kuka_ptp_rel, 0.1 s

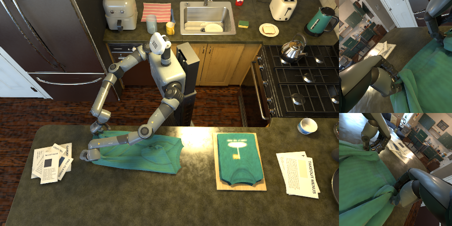R joints 76 12 -65 54 -139 68 -117, 654 115 21, 0 1 -100, 100 -4 0, 7, tips 16 30 124, 24 55 125, 6 52 125, -13 40 66. L joints 64 43 -58 50 93 -50 -28, 758 262 19, 1 0 -100, -79 61 -1, 10, tips 16 -28 124, 24 -57 125, 6 -53 125, -13 -52 121. Torso joints 694. Base. Camera 378 851 1459, -17 -42 -89, -92 40 -1

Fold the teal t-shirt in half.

R: GRIP(0.0)
R: SET_thumb({thumb_x -0.1, thumb_y 1.5, thumb_z 0.1})
R: SET_index({index_x -1.1, index_y -1.4, index_z 0.1})
R: SET_middle({middle_x 0.0, middle_y -1.5, middle_z 0.1})
L: PTP_REL {A1 0.00, A2 0.08, A3 -0.12, A4 0.14, A5 -0.22, A6 0.12, A7 0.18}
L: GRIP(0.0)
L: SET_index({index_x -0.1, index_y 2.4, index_z 0.1})
L: SET_middle({middle_x 0.0, middle_y 1.1, middle_z 0.2})
L: SET_ring({ring_x 0.1, ring_y 1.5, ring_z 0.1})
